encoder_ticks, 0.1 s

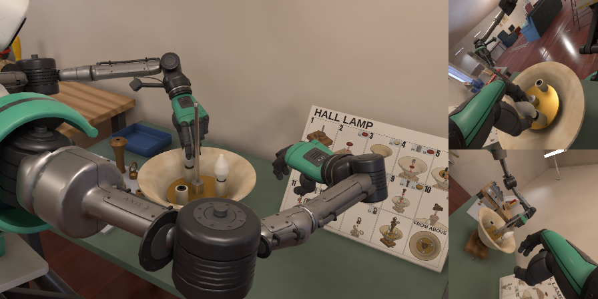R joints 83 83 -82 86 160 -69 -108, 490 -339 992, 34 47 -81, 0 87 50, 28, tips 15 25 124, 24 68 125, 6 69 125, -10 40 66, -21 39 60. L joints 80 24 -72 70 117 -77 -75, 516 -12 923, -4 -19 -98, 38 90 -19, 27, tips 16 -27 124, 24 -69 125, 6 -69 126, -10 -43 56, -22 -41 51. Torso joints 236. Base. Camera -200 -813 1504, 64 61 -47, 69 -72 1
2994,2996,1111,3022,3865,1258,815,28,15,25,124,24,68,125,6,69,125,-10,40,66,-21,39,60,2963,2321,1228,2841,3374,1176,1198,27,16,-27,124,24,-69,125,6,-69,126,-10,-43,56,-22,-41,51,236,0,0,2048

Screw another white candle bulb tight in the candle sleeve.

2994,2996,1112,3022,3865,1257,815,28,15,25,124,24,67,125,6,69,125,-10,40,66,-21,39,60,2983,2226,1236,2703,3369,1003,913,13,17,-37,122,23,-62,124,6,-62,123,-10,-42,56,-21,-41,51,236,0,0,2048
